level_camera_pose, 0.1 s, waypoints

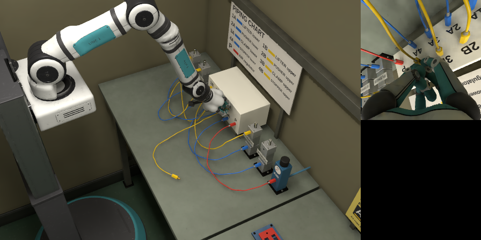R 188 1267 1258, 56 78 30, 68 -63 36, 24, tips 0 32 89, 9 -1 145, -3 -11 124, 9 -14 107, -10 -2 145. Base. Camera 1398, 0 73 68, 100 0 0
R547817565556578530568437536024t500500500i500500500m500500500r500500500l500500500 B500500500

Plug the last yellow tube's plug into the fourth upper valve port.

R548816565556578529569437536030t500496510i484502490m491495487r504498487l515503490
